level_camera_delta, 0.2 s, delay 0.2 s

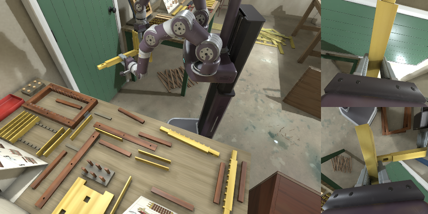R -118 577 1138, 0 100 0, -73 0 -68, 22. L -259 646 1014, -67 0 74, 0 -100 0, 35. Base. Camera 845, 1 75 66, 100 -2 0

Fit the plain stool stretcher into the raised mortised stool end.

R500499500500500500478 L507499506500500500465 B500500500
